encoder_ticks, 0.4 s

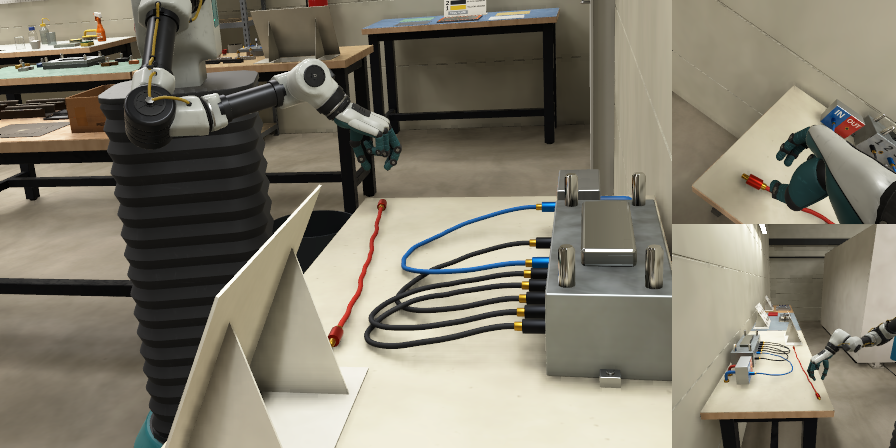R joints -17 47 124 26 -60 41, 403 -352 104, 8 14 -99, 98 -17 6, 28, tips 15 26 124, 24 68 125, 6 68 125, -10 41 66, -21 39 60. Torso joints 447. Base. Camera 319 -2106 521, -1 96 -29, 100 -2 -9
1856,2579,3464,2347,1365,2512,28,15,26,124,24,68,125,6,68,125,-10,41,66,-21,39,60,447,0,0,2048

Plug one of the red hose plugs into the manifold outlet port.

1896,2448,3356,2332,1401,2358,28,15,26,124,24,69,125,6,68,125,-10,41,65,-21,39,60,447,0,0,2048
